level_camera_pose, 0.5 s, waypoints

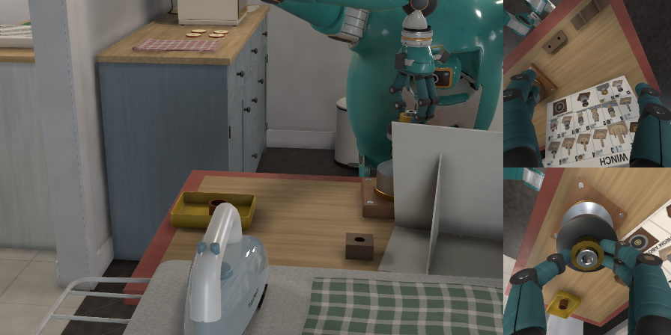R 328 407 1384, 0 100 0, 47 0 -88, 34, tips 0 -27 145, 12 24 146, -12 24 146. L 630 307 1325, 0 100 0, 70 0 -72, 126, tips 0 75 145, 12 -74 147, -12 -74 147. Camera 610, 0 35 94, 100 0 0
R582602596500600500547500412034t500500500i500500500m500500500 L657577581500600500570500428126t500500500i500500500m500500500

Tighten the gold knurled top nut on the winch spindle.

R582602596500600500446500416019t500529488i500478492m500478492
